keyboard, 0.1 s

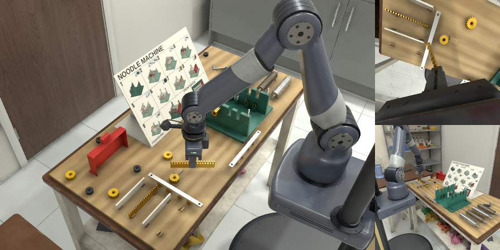R 25 888 766, 0 100 -1, -2 1 100, 4. Base. Camera 1791, 1 69 73, 100 -1 0

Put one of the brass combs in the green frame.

> d12 r2 w23 e7 x4
